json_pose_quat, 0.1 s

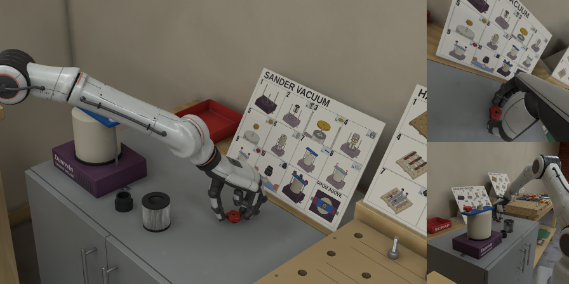R 542 -609 26, -1 0 -100, 80 -60 -1, 42, tips 21 31 177, 34 93 178, 9 96 178, -15 60 83, -31 59 75. Base. Camera -686 -1413 1114, 70 50 -51, 59 -81 1
{"arm": {"position": [0.542, -0.609, 0.026], "rotation": [0.003, -0.895, -0.446, 0.002], "gripper": 0.042, "thumb": [0.021, 0.031, 0.177], "index": [0.034, 0.093, 0.178], "middle": [0.009, 0.096, 0.178], "ring": [-0.015, 0.060, 0.083], "little": [-0.031, 0.059, 0.075]}, "base": [0.000, 0.000, 0.000]}

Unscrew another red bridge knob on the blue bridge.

{"arm": {"position": [0.542, -0.602, 0.055], "rotation": [0.004, -0.893, -0.450, 0.002], "gripper": 0.050, "thumb": [0.022, 0.031, 0.177], "index": [0.034, 0.102, 0.178], "middle": [0.009, 0.100, 0.178], "ring": [-0.015, 0.060, 0.088], "little": [-0.030, 0.057, 0.082]}}
